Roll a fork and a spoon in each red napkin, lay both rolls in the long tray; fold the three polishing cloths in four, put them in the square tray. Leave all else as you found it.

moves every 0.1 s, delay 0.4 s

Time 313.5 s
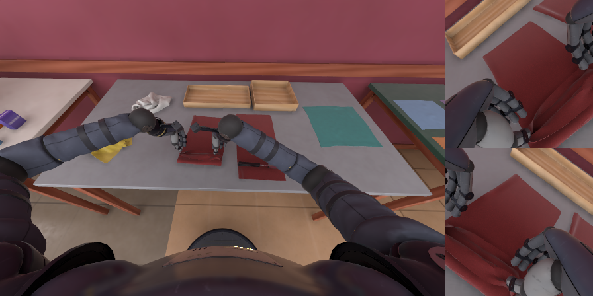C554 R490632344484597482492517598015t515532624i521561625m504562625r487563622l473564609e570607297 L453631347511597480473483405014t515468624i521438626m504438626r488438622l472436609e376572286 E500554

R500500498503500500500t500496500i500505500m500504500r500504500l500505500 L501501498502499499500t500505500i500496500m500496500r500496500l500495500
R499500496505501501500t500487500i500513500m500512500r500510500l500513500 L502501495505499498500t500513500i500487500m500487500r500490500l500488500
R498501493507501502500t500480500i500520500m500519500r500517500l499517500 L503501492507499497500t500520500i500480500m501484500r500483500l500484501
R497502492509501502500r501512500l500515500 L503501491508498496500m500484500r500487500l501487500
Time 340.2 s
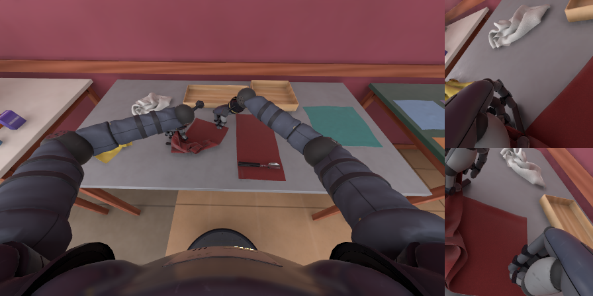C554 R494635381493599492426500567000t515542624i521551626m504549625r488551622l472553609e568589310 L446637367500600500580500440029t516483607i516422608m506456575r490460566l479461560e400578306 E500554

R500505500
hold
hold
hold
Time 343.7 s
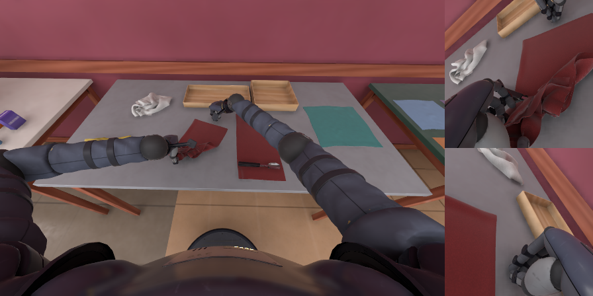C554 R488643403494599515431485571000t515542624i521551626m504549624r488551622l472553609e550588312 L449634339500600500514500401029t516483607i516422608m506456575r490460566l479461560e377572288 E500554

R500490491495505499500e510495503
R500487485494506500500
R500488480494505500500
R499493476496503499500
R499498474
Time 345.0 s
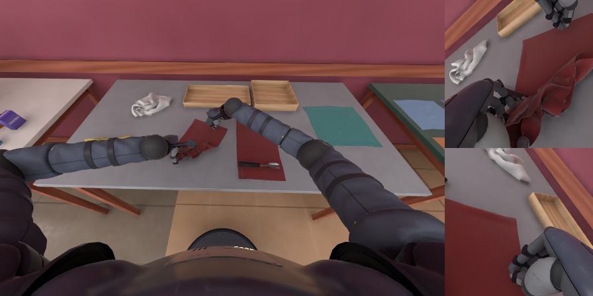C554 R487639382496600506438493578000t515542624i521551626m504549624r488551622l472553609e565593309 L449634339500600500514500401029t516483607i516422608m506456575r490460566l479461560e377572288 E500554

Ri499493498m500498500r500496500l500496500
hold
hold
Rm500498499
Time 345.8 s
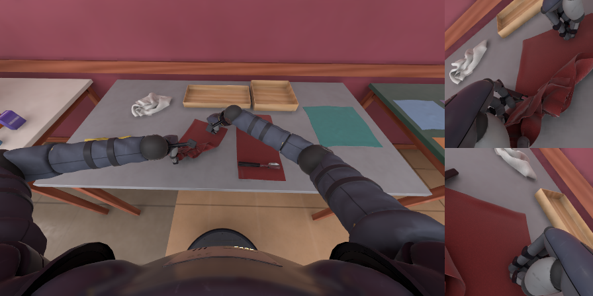C554 R487644379496600505438493578000t515543623i521551626m504549625r488547622l472549609e566595307 L449634339500600500514500401029t516483607i516422608m506456575r490460566l479461560e377572288 E500554

Lt498524512i505480511m498453545r495459553l497480544
Lt498519504i505487502m499442528r498436540l491446541
Lt500509500i504498501r499445515l492438517
Lt500504499i501499500m500481500l497461498
Li500499500r501491498l500483494
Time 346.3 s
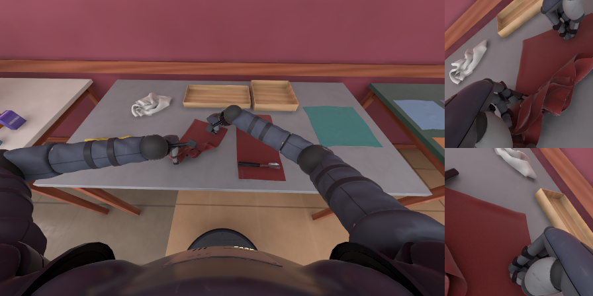C554 R487644379496600505438493578000t515543623i521551626m504549625r488547622l472549609e566595307 L449634339500600500514500401058t517497622i516402623m505445608r489458594l480464575e377572288 E500554

Li500499500l500493497
hold
Lt500499500i500501500m500501499r500501500
L498498503500502500500t500491502i500509501m500509500r500510500l501506503
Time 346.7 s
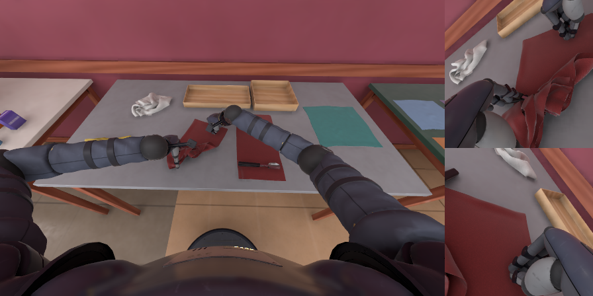C554 R487644379496600505438493578000t515543623i521551626m504549625r488547622l472549609e566595307 L449634339500600500514500401096t516511623i521396625m504395626r487395622l472401605e377572288 E500554

L494494507500506500500t500486501i500511500m500512500r500512500l501508504
L490490512500510500500t499486500i500509499m500512500r500512500
L487487515500512500500t499489500i500509499m500512500r500512500l500506503
L487487516500514500500t500488500i500512500m500512500r500512500l500506503
L488489517500515500500t500494500i500506500m500510500r500505500l500508502
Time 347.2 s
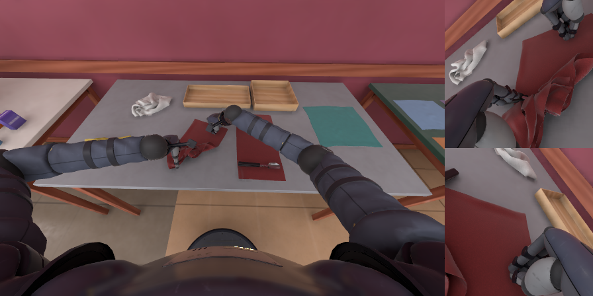C554 R487644379496600505438493578000t515543623i521551626m504549625r488547622l472549609e566595307 L449634339500600500513500401096t516509624i521400626m504397625r488397622l472398603e377571287 E500554

L490494517500514500500t500496500i500505500m500505500r500505500l500510501
L493499516500514499500m500501500
L494502515500514499500t500494500i500504500m500501500
L494503515500514500500t500499500i500501500e500493502
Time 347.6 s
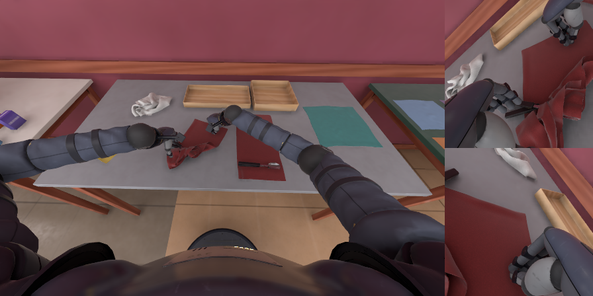C554 R487644379496600505438493578000t515543623i521551626m504549625r488547622l472549609e566595307 L444629346499600500495500400063t515492625i521414625m504414625r488414622l472407608e372566283 E500554

L494504515500515500500t500495500i500503500m500503500
L495504516501515500500t500501500i500499500m500501500
L495504516501514500500
L494503516500514500500m500499500
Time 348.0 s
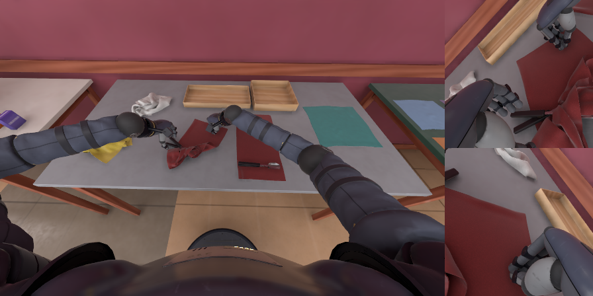C554 R487644379496600505438493578000t515543623i521551626m504549625r488547622l472549609e566595307 L440627353500600500473500404053t515487624i521420625m504418625r488419622l472417609e371563281 E500554

L495502513500512500500
L497502509500508500500
L498501505500505500500
hold
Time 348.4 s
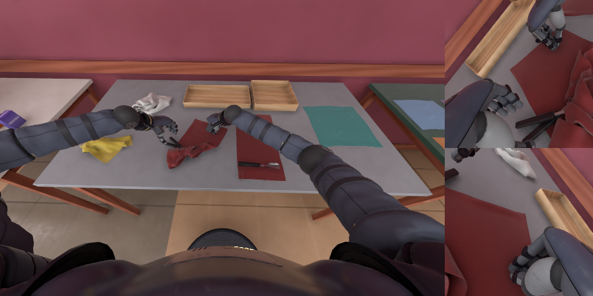C554 R487644379496600505438493578000t515543623i521551626m504549625r488547622l472549609e566595307 L438629360500600500452500412051t515486624i521420625m504420625r488419622l472417609e372561283 E500554

hold
hold
Lt500501500i500499501m500501499
Lt500507501i499492502m500514493r500508498l500502500
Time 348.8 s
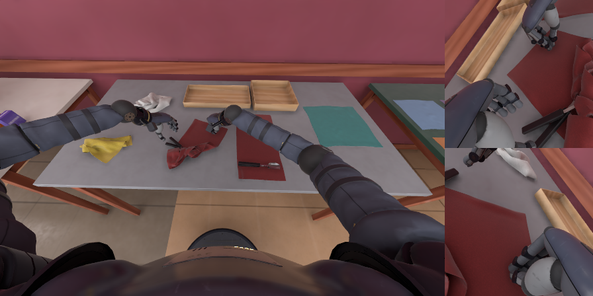C554 R487644379496600505438493578000t515543623i521551626m504549625r488547622l472549609e566595307 L436630364500600500441500420052t515486624i521419625m504420625r488419622l472417609e373561285 E500554

Lt501512501i497487501m501526480r500524487l503520498
Lt500520499i495480498m502531463r502539464l506538483
Lt501515499i496486498m502522463r502530451l506538462
Lt500511499i497491498m501509473r502513462l503521457
Lt500506499i499496499l501505471
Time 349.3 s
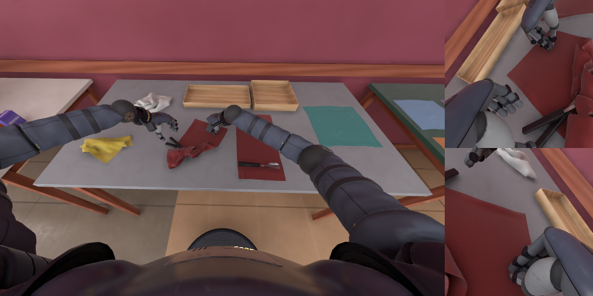C554 R487644379496600505438493578000t515543623i521551626m504549625r488547622l472549609e566595307 L436630364500600500440500420053t515489625i520416626m504424623r488421621l472417609e373561285 E500554

Lm500500495
Lm500500498r500500498l500500496
hold
Lt500501500
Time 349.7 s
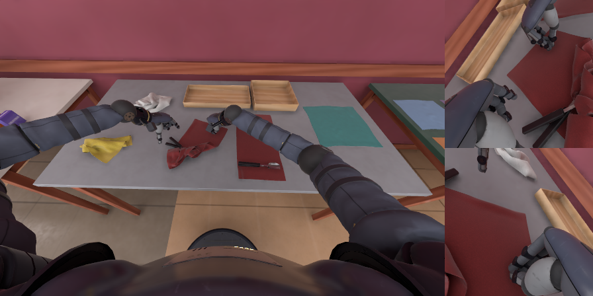C554 R487644379496600505438493578000t515543623i521551626m504549625r488547622l472549609e566595307 L436630364500600500440500420067t515509624i515397625m506456580r490460571l479462572e373561285 E500554

hold
hold
hold
hold
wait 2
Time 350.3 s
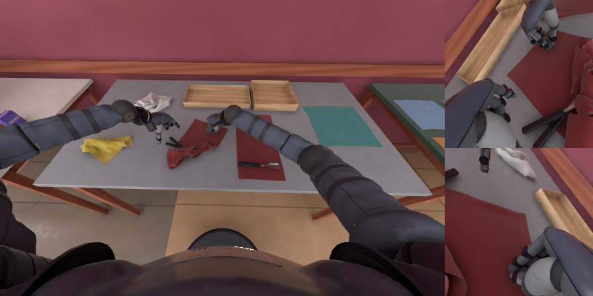C554 R487644379496600505438493578000t515543623i521551626m504549625r488547622l472549609e566595307 L436630364500600500440500420072t515513623i515395624m506456575r490460566l478461560e373561285 E500554

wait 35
L500504502t500492502i500512502
L499508504500501500500t500486502i500517499
L498512505500503500500t500486501i500515496
L498514506500503500500i500512487
L498514507501503500500i501511485
L498514507i501510488
L499511506500502500500t500500497i502510495
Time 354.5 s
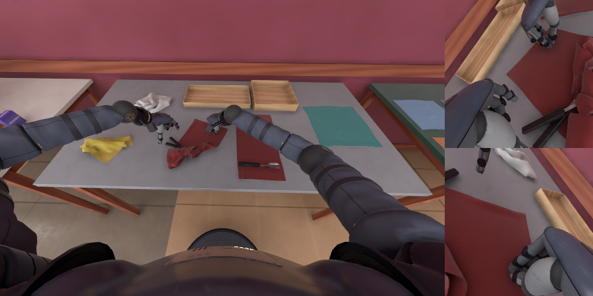C554 R487644379496600505438493578000t515543623i521551626m504549625r488547622l472549609e566595307 L436632365500600500440500420059t515506624i515407625m506456575r490460566l478461560e374562286 E500554

L499507504t500495493i501509499
Lt501489485i501505500
Lt500489484i500505500
Lt500491489
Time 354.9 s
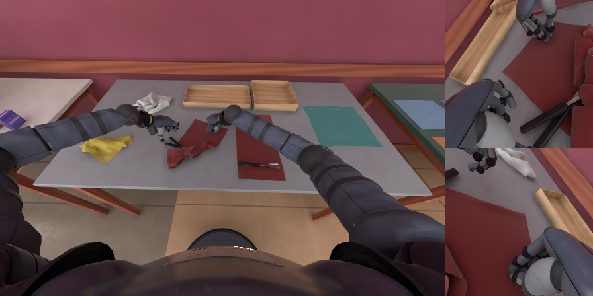C554 R487644379496600505438493578000t515543623i521551626m504549625r488547622l472549609e566595307 L435638368500600500437500423041t515496625i516423609m506456575r490460566l478461560e376565288 E500554

Lt500492495
Lt501489499i500501500
Lt500499499i500502499m500500499
Lt501500500i500501500m500500499
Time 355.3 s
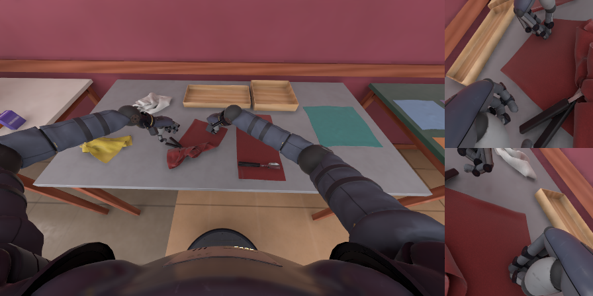C554 R487644379496600505438493578000t515543623i521551626m504549625r488547622l472549609e566595307 L435640369500600500435500424026t516485611i517432608m506456575r490460566l478461560e377566289 E500554

L500502500t501498500m501500500
L500505500m500500501
L500507500t500496500
L500509500t500499499i501502499m499500500
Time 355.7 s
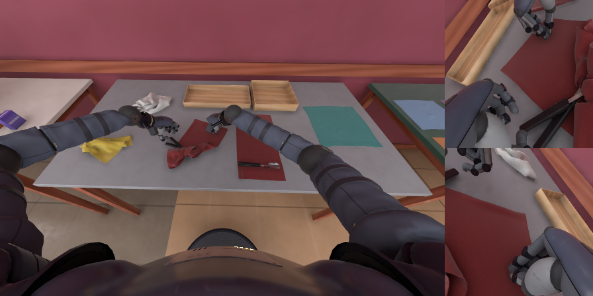C554 R487644379496600505438493578000t515543623i521551626m504549625r488547622l472549609e566595307 L435640369500600500436500424015t516475607i517434608m506457574r490460566l478461560e377566289 E500554

L500511500t500498500i500500499
L500512500t500499500i500499500e503502503
L500511500
L500507500
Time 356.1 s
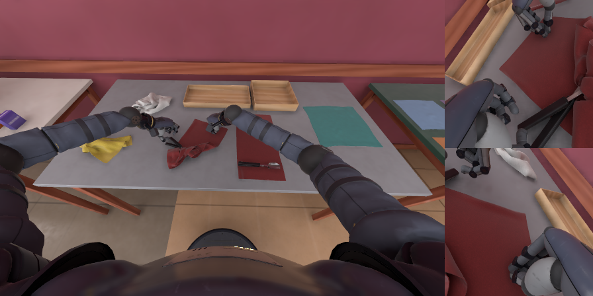C554 R487644379496600505438493578000t515543623i521551626m504549625r488547622l472549609e566595307 L435642369500600500436500423013t517473607i517435608m506457574r490460566l478461560e377567289 E500554

L500505499
hold
hold
L500505500
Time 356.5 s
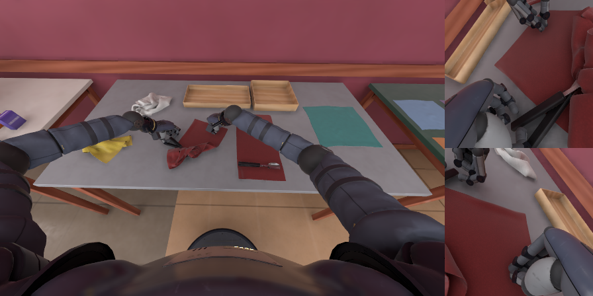C554 R487644379496600505438493578000t515543623i521551626m504549625r488547622l472549609e566595307 L435647369500600500436500424011t517472606i518434608m506457574r490460566l478461560e378569290 E500554

Lt501498501i500502500
L500505499t500495500i500505500
hold
Li500505500
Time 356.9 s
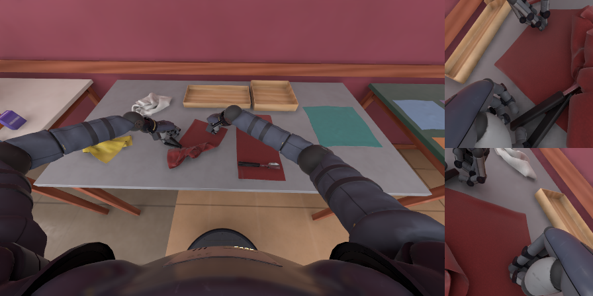C554 R487644379496600505438493578000t515543623i521551626m504549625r488547622l472549609e566595307 L435647370500600500436500423011t517472606i518434608m506457574r490460566l478461560e378569290 E500554

Li501505500
Li501505500
Lt501499501i500503500
Lt501500500i500502499
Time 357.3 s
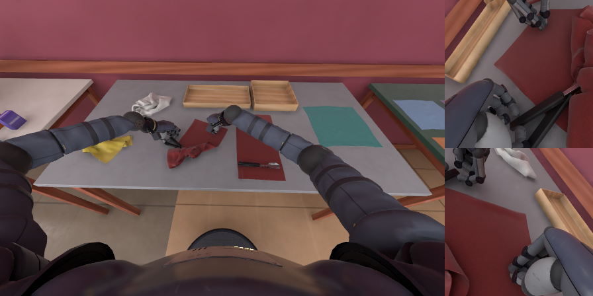C554 R487644379496600505438493578000t515543623i521551626m504549625r488547622l472549609e566595307 L435647370499600500436500424007t517469606i518437608m506457574r490460566l478461560e378569291 E500554

Lt501497498i500504497m501500498r500500498l501499498
Lt501496498i501504497m501500497r500500497
Lt501495498i501506497m500500497r500500497l501499497
Lm500500497r500500497
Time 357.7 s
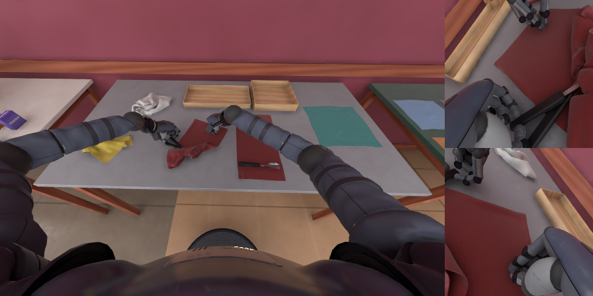C554 R487644379496600505438493578000t515543623i521551626m504549625r488547622l472549609e566595307 L435647370500600500436500424003t517468606i518441609m506457574r490460566l478461560e378569290 E500554

Lm500500497r500500497l500500498
Lm500500497r500500497l500500498
hold
Lm500500497r500499497l500499498
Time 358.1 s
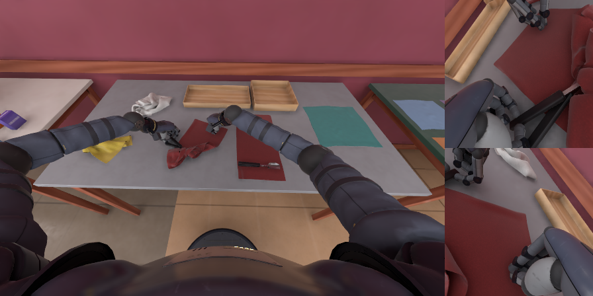C554 R487644379496600505438493578000t515543623i521551626m504549625r488547622l472549609e566595307 L435647369500600500436500424002t517467606i518441608m506457571r490460563l479460557e378569290 E500554

hold
Lm500500497r500499498l500499498
hold
Lm500499498r500499498l500499498
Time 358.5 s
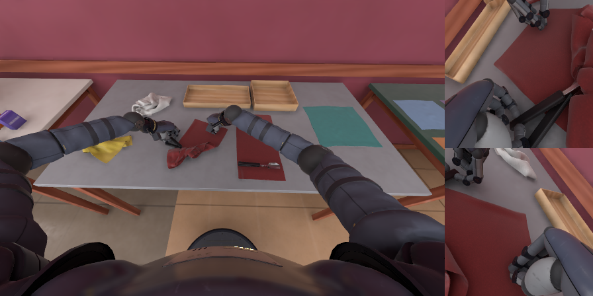C554 R487644379496600505438493578000t515543623i521551626m504549625r488547622l472549609e566595307 L435647369500600500436500424002t517467606i518441608m506457567r490460560l479460555e378569290 E500554

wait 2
L497502502m500499499r499498499
L494500504
L491499507
L489498509
